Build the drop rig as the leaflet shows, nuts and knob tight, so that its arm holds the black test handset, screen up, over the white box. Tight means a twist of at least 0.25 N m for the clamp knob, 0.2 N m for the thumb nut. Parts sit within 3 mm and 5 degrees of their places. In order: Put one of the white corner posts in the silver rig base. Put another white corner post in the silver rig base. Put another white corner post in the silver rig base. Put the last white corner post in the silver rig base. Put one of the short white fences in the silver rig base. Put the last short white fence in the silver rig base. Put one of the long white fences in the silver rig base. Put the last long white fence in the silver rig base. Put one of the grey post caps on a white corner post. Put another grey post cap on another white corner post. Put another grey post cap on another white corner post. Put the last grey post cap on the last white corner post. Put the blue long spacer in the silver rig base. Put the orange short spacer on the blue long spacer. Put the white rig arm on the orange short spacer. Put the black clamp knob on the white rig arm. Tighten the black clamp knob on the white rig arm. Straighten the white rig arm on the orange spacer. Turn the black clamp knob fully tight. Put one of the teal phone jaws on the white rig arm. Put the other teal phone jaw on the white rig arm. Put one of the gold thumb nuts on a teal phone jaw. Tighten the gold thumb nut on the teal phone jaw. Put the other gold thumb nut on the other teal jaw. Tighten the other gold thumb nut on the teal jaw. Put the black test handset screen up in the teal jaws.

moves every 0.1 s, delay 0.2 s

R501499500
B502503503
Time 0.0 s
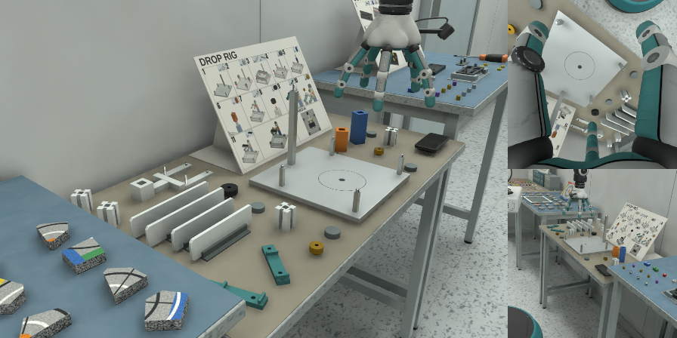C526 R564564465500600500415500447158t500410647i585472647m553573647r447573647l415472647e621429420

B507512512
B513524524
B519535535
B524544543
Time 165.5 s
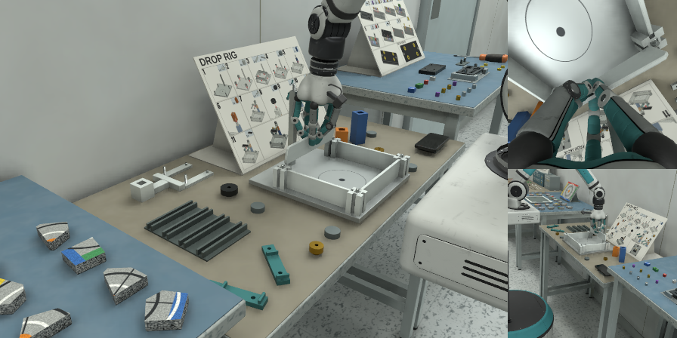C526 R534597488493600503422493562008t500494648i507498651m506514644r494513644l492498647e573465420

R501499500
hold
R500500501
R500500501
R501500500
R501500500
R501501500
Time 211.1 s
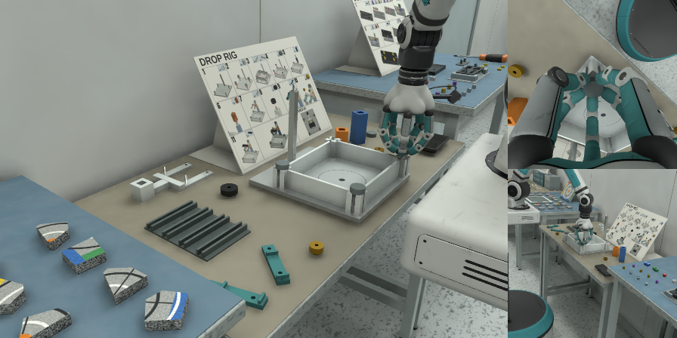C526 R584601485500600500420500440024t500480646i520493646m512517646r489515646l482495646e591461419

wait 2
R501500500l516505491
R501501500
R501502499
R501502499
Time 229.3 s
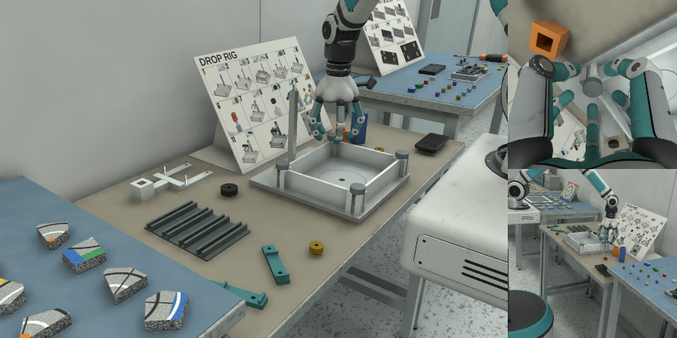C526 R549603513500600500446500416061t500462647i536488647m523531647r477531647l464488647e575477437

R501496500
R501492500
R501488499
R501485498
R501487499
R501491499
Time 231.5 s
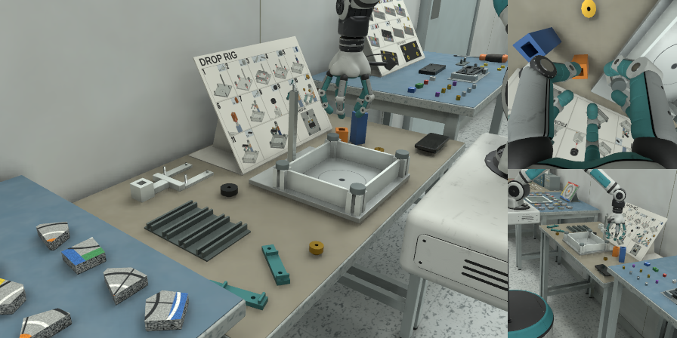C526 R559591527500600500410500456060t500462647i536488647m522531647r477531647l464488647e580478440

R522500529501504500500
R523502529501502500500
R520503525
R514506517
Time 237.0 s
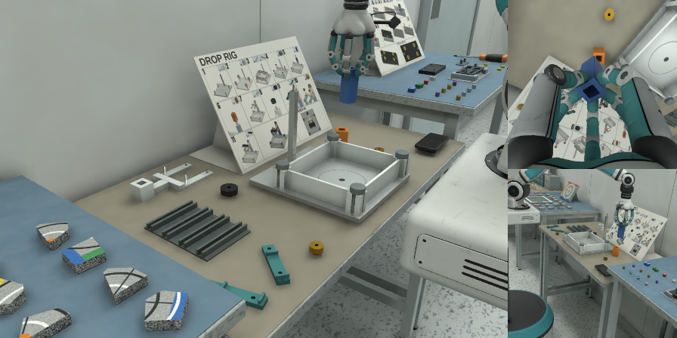C526 R559566534500600501417501445029t500476647i522493646m511518647r488518646l480493646e581477439

R475464476500485500500m494480489r507481490l521505488
R475465474500486500500
R473469472500488500500
R469476469500491500500
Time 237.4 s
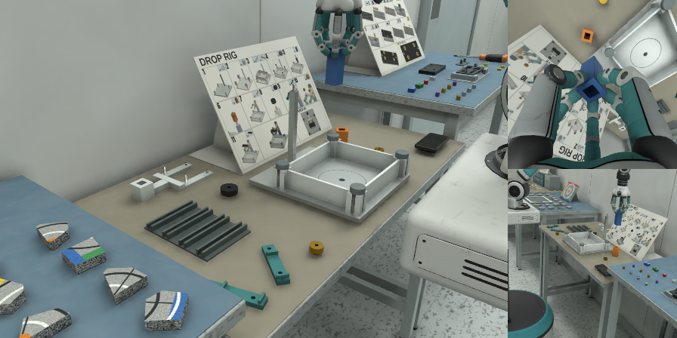C526 R546550522501600502433502426029t500476647i522493646m512518647r488518646l480493646e578467426

R466483468500495500500
R465490468
R467495470m495480490r506481491
R474499475
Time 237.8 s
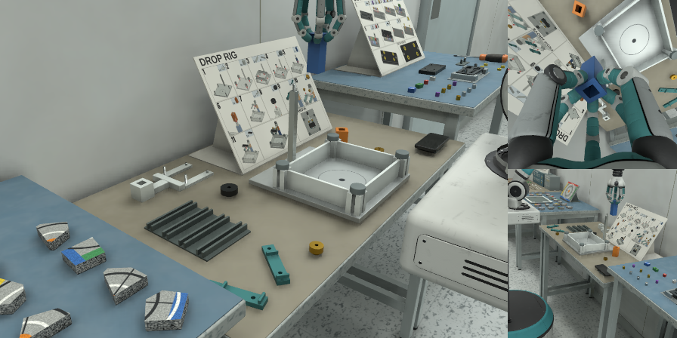C526 R533543510501600503440503420029t500476647i522493646m512518646r488518646l480493646e576463419

R482502480
R490503487
R495503492i478506487r505481490l521506488
R497503496
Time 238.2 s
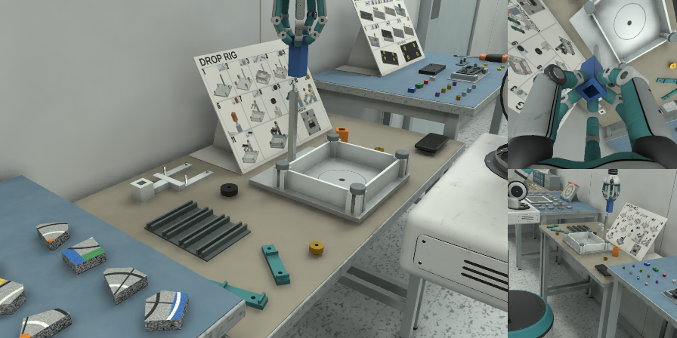C526 R523543500501600503439503421029t500476647i522493646m512518647r488518647l480493646e574460413

R499502497
hold
hold
Rm496480490r504481490
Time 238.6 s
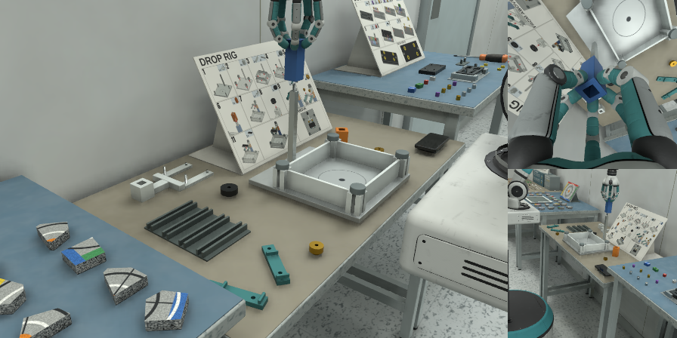C526 R522545499501600503439502421029t500476647i522493646m512518647r488518647l480493646e574460412

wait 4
R502499500t500519490i477506487m497480490r503481491
hold
hold
hold
R501500499
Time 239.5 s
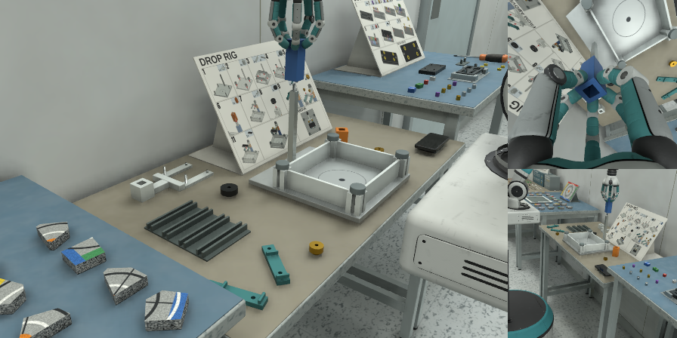C526 R522545499501600502439502421029t500476647i522493646m512518647r488517647l480493646e574460412

R500500498
R500501497500500499500
R500502498m498480491r502481491l521506487
R500504498
R501505498
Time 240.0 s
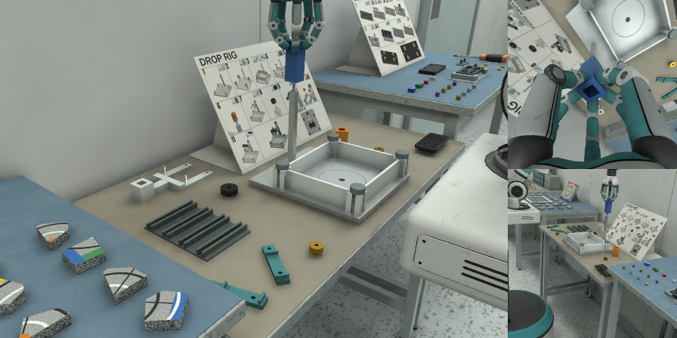C526 R522545498502600502439503421029t500476647i522493646m512518647r488517647l480493646e573460412

R501505499
R501505500
R502504499
R502503499r501481492l521505487
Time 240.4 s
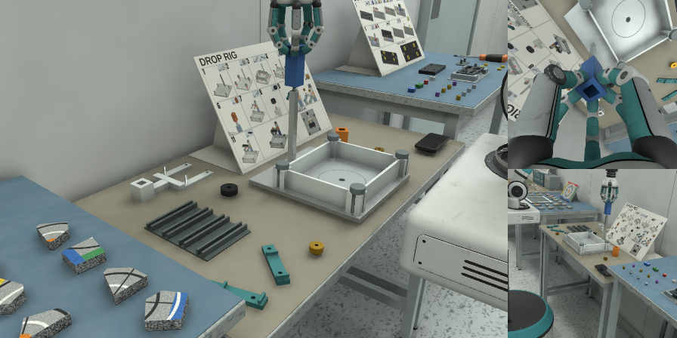C526 R522548498502600502439503421029t500476647i522493646m512518647r488517647l480493646e573461413

hold
hold
hold
hold
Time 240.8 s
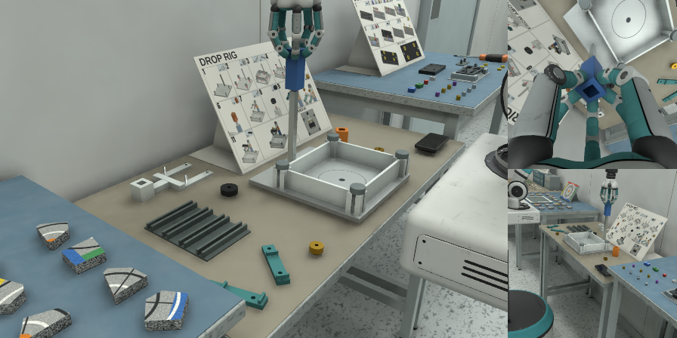C526 R522549498502600502439503421029t500476647i522493646m512518647r488517647l480493646e573461413

R501500499
R501502499
R501502499
R501502500
R500503500
R500504499
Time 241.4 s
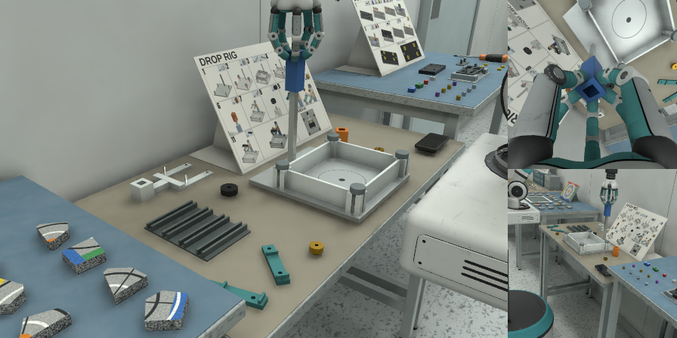C526 R522550498502600502439503421029t500476647i522493646m512518647r488517647l480493646e573461413

R501504499m498481492r501482492
R502502499
R502501499
hold
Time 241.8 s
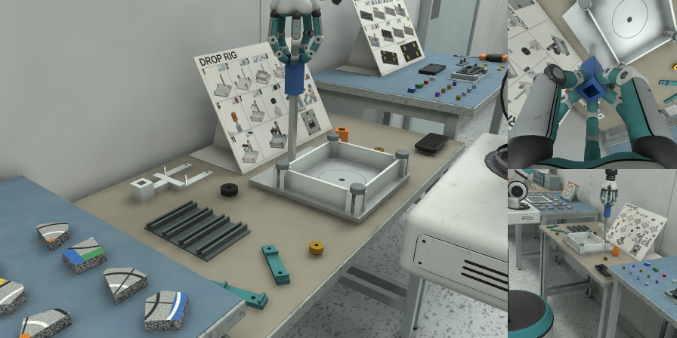C526 R522553498502600502439503421029t500476647i522493646m512518647r488517647l480493646e573461413

hold
hold
R501502499
R501505499
R500509500
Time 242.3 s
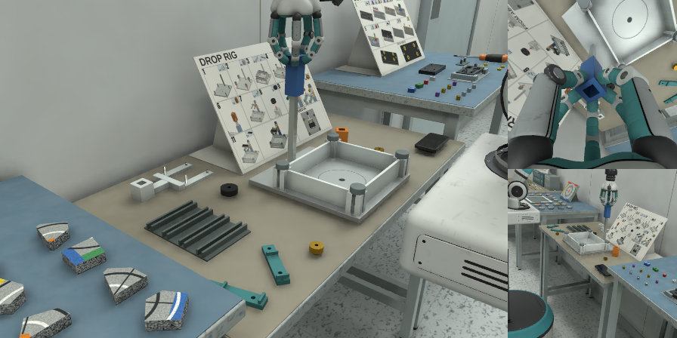C526 R522553498501600502439503421029t500476647i522493646m512518647r488517647l480493646e573461413

R500513500
R500517500
R500520500
R500523499
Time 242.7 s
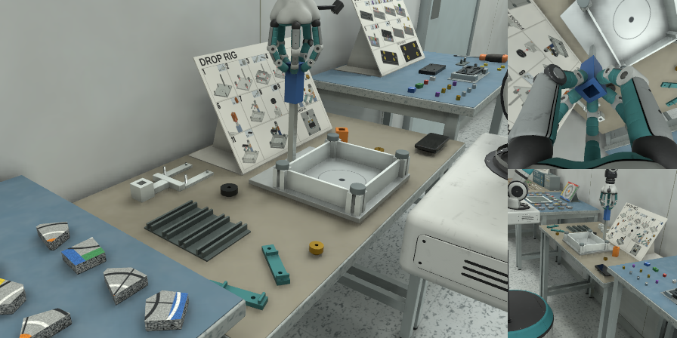C526 R522558498502600502439503421029t500476647i522493646m512518647r488517647l480493646e572462414

R500525499
R500525499
R500523499t500520489i477505486l522504487
R500523499
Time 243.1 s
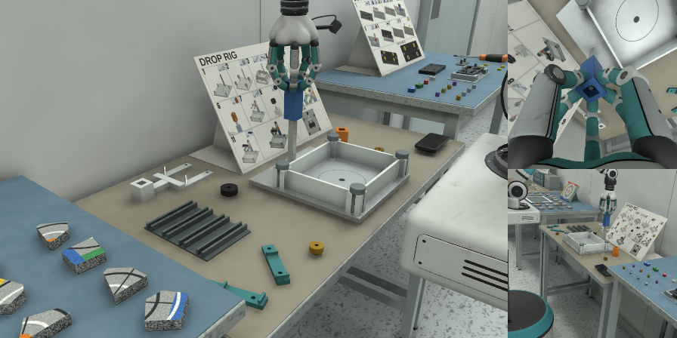C526 R521570498502600502439503421029t500475647i522493646m512517647r488517647l480493646e570464418

R501523499
R501522499
R501521499i477505487r501483492l521505488
R501518499
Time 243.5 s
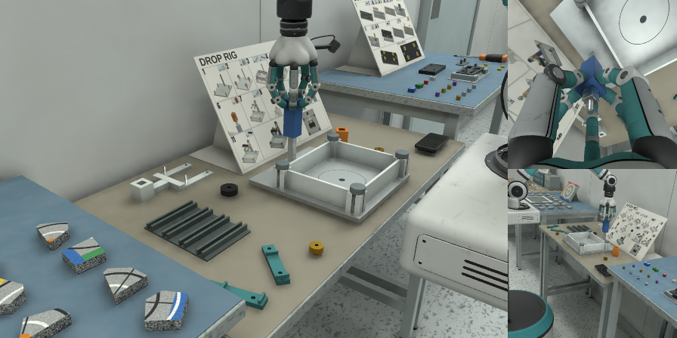C526 R522579498502600502439503421029t500475647i522492646m512517647r487517647l480492646e568466421

R502515499
R501510500
R501506500
R501503500
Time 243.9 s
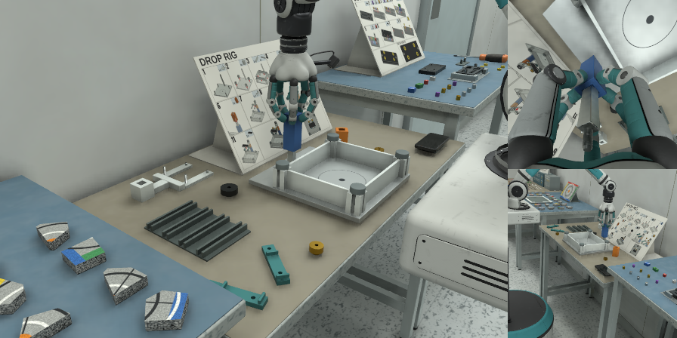C526 R522587498502600502439503421029t500475647i522493646m512517647r487517647l480493646e566469423

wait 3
Rt500511495i488502494m498492496r502492497l511502494
Rt500501500i499500500m500499500r500499500l501500500
Rt500499500i501500500m501500500r499500500l499500500
Rm501500500r499500500
Rt500500499i500500499m501500499r499500499l500500499
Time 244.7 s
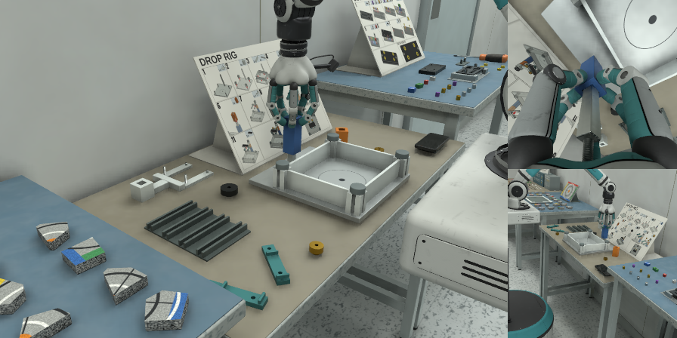C526 R522589498501600502439503421031t500474648i523492647m512519647r487518647l478492647e566469424

Rt500499499i500500499m501501499r499501499l500500499
Rt500496499i504498499m504504499r496504499l496498499
Rt500492500i509497500m508509500r493509500l491497500
Rt500491500i511496500m509510500r492510500l488496500
Rt500492499i510497500m507509500r494509500l489497500
Rt500496499i506499500m504505500l493499500
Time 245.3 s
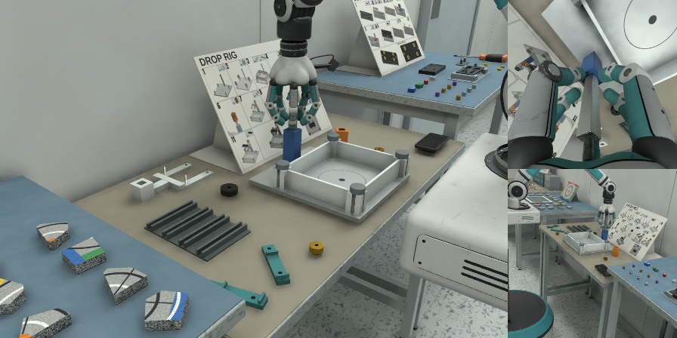C526 R522589498502600502439503421041t500469647i527491646m516522646r484522646l474491646e566469424

hold
Ri501500500
hold
hold
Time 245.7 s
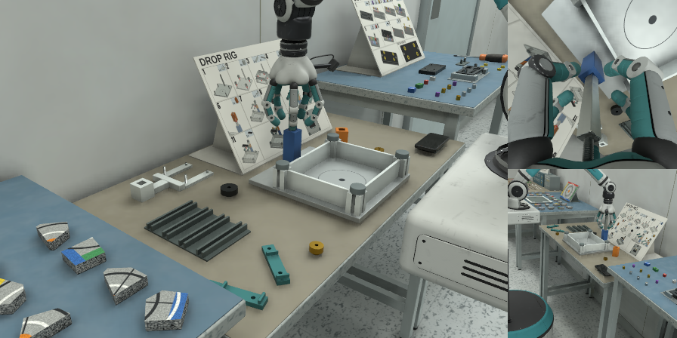C526 R522589498502600502439503421060t500462646i536488646m522531647r478531646l464489646e566469424

hold
R501498500
R500494500
R500488499
R501483499
R501478499
R501472499
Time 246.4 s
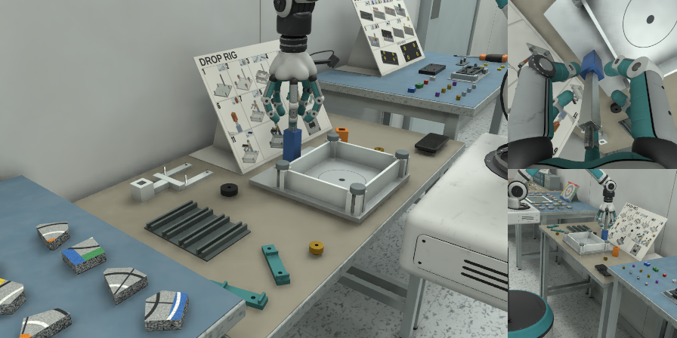C526 R522584498502600502439503421060t500462646i536488646m522531647r478531646l464489646e567468423

R500466499
R500461499
R500464498
R500472499
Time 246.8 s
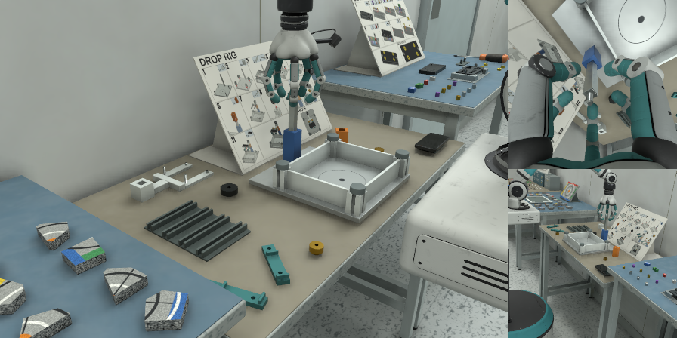C526 R522573498501600503439503421060t500462646i536488646m522531647r478531646l464489646e569465419

R500483500
R500493499
hold
R501499500
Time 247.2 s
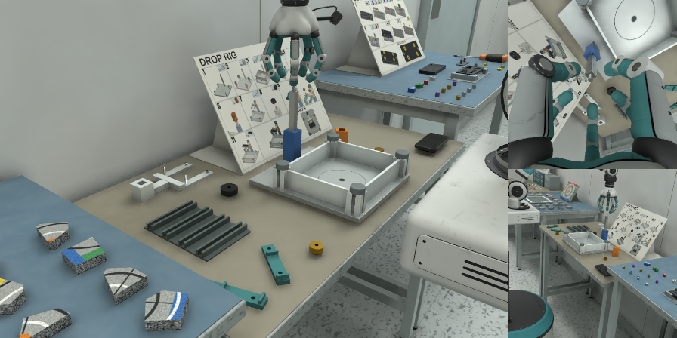C526 R521562497501600503439503421060t500462646i536488646m522531647r478531646l464489646e571462416

hold
R504499502500499500500
R508499506500498500500
R516499512500495500500
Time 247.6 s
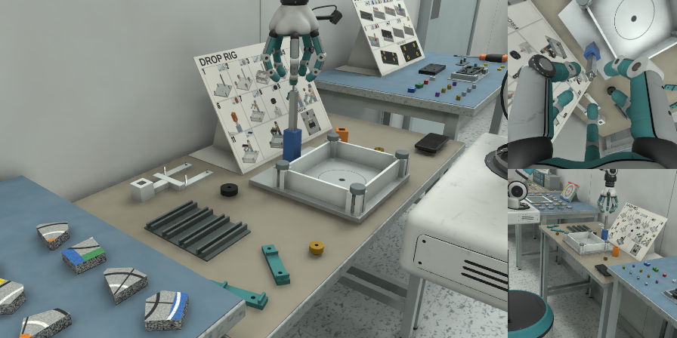C526 R521562498502600502440503420060t500462646i536488646m522531647r478531646l464489646e571463416

R526498519499492501500
R532500525498490501500
R534505529499489501500
R532512528499487500500
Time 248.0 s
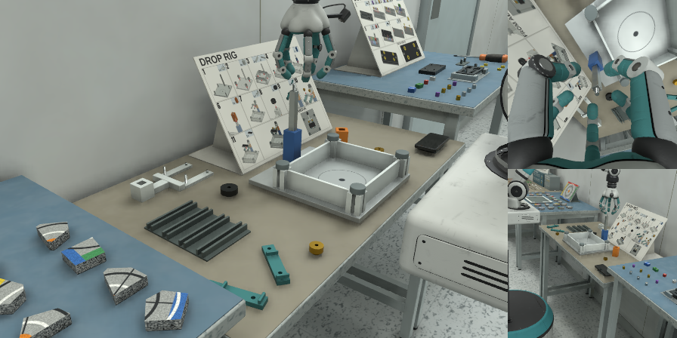C526 R529562504501600501447501415060t500462646i536488646m522531647r478531646l464489646e573463418

R530519525500486500500
R527526523500485500500
R524530522500484500500
R522533521501485500500
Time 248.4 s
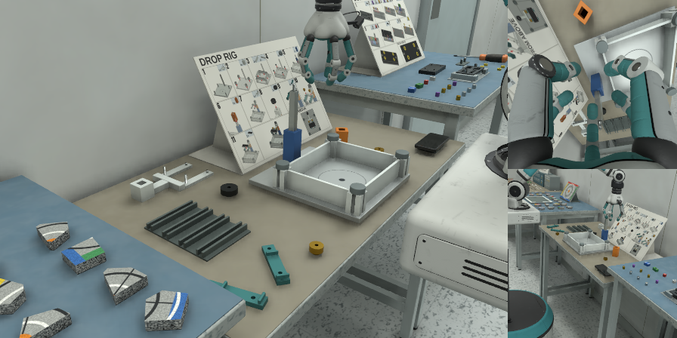C526 R543569516500600500465500406060t500462646i536488646m522531647r478531646l464489646e576467426

R522533520501486500500
R520534518501488500500
R517535517501492500500
R513533514501496500500
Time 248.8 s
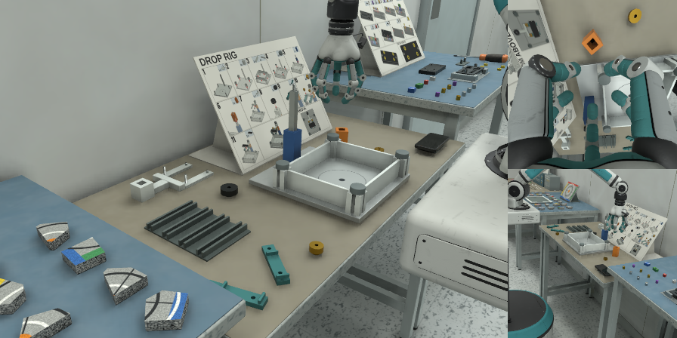C526 R552583526500600499487499401060t500462646i536488646m522531647r478531646l464489646e577475436

R509528511
R505522506
R503516502
R502510500
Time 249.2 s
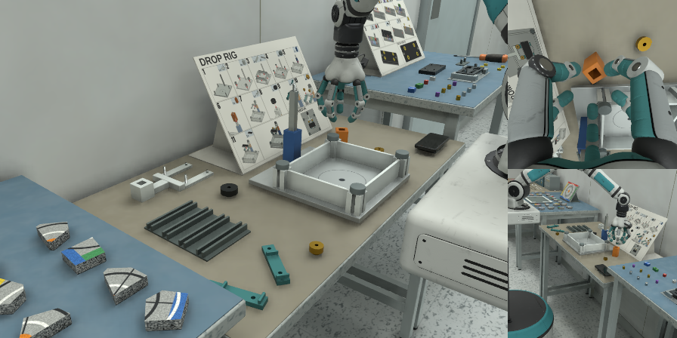C526 R557597532500600500492500400060t500462646i536488646m522531647r478531646l464489646e578483445

R501506499500500500500
R501503498
hold
hold
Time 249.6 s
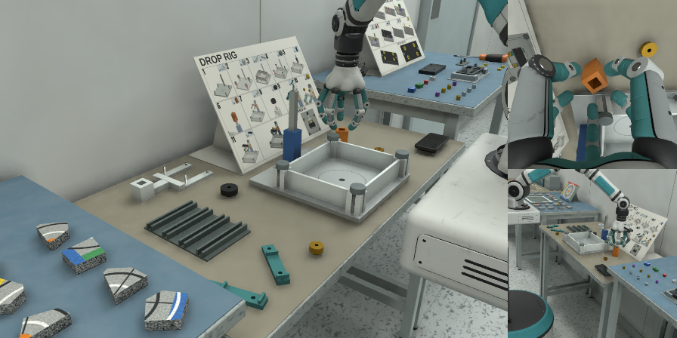C526 R558602532500600500492500400060t500462646i536488646m522531647r478531646l464489646e578486447

R500498499
hold
hold
R500499499
R499499499
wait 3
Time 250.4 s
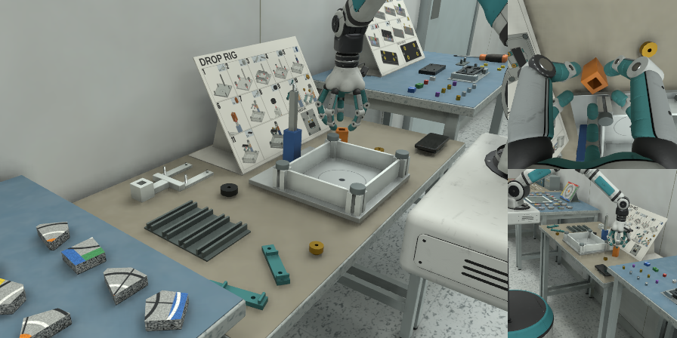C526 R557602532500600500492500400060t500462646i536488646m522531647r478531646l464489646e578486447

R501501498t500502500i498501500m499498500r501498500l502500500
R501504497i495501499m497496499r502496499l504501499
R501508496t500500501i499500500m499499500r500499500l500500501
R501510496t500501500i499500500m499498500r501499500l501500500
R501509497t500506499i492503498m495493498r505493498l508503498
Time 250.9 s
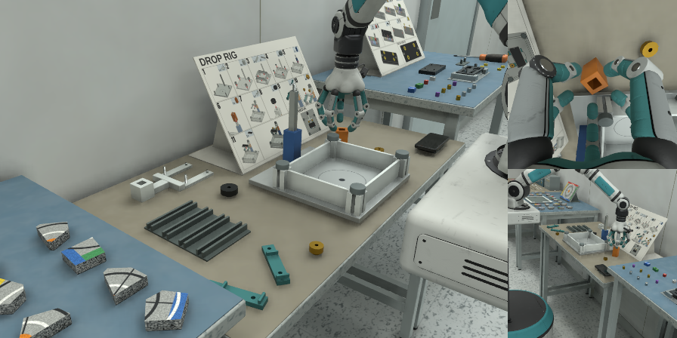C526 R557603532500600500492500400057t500463646i535489646m522530646r479530646l465489646e578487447

R501506498501500500500t500501500i500500501m500501500r500500501l501500500
Rm501502501
Rm503504501
hold
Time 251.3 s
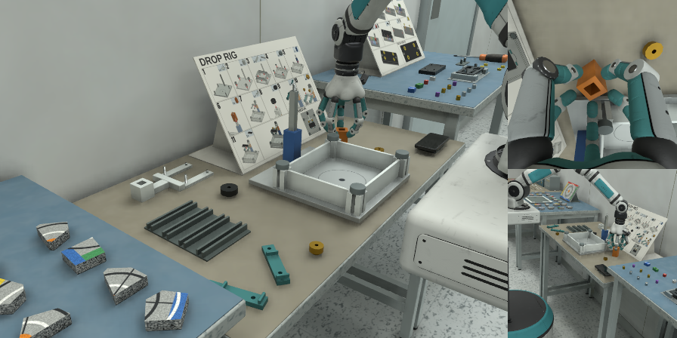C526 R558607531500600500492500400048t500467646i530490645m518525645r481526645l469490645e578488448

hold
Rt500503500i496501500m498497500r502497500l503501500
Rt500505500i495502500m497496500r503496500l504501500
Rt500505500i494502500r503495500
Rt500505500i494502500m497496500r503495500l504501500
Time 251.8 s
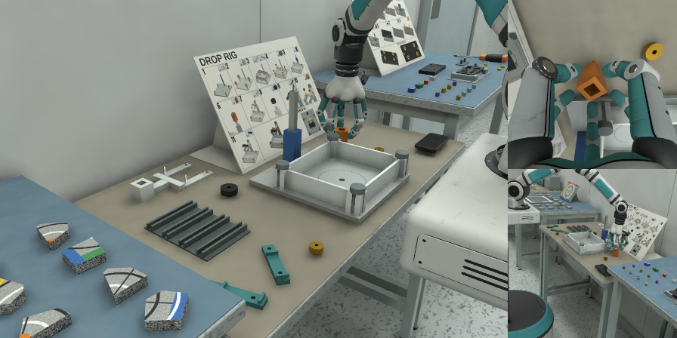C526 R558607531500600501492501400051t500467647i531490647m520527647r481527647l468490646e578488448

Rt500505500i494502500m497496500r503495500l504502500
Rt500505500i494502500m497496500r504496500l504502500
Rt500505500i494502499m497496500r504495499l504502500
Rt500505500i494502499m497496500r504495499l504501500
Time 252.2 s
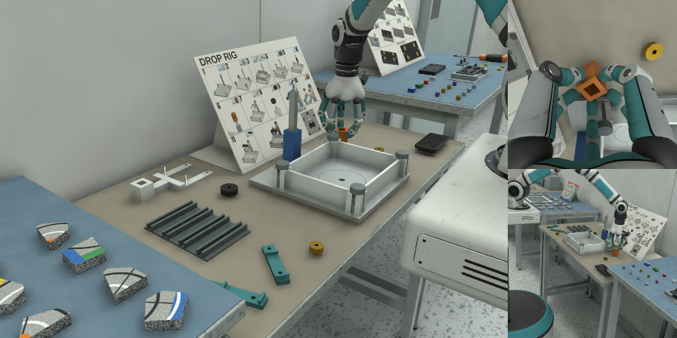C526 R558607531500600501492501400040t500472647i525492647m517523647r484522647l472491646e578488448

Rt500505500i497501500m497496500r502497500l504501500
Rt500500499i499500500m500499500r500500499l504501500
Rt500499499r500500499l505501500
Rt500505498i494502497m497495497r504495497l504501498
Rt500512496i486505493m492488494r508488494l511503494
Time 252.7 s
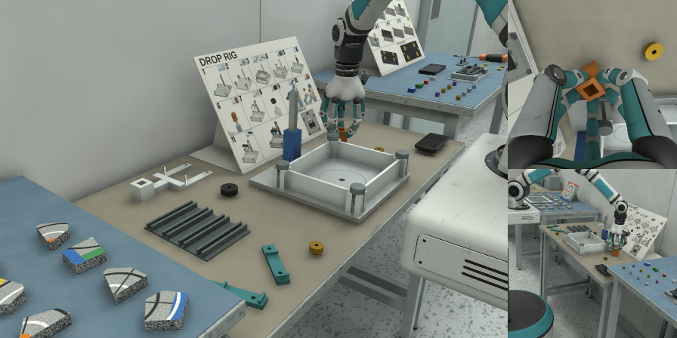C526 R558607531500600501492501400035t500475647i522493648m515521647r486520647l476493647e578488448

Rt500514494i482506491m490485492r510485492l514504492
Rr509486493
Rm492487493r508487493
Ri484504492m493487493
Rt500513494m493486493l514504493
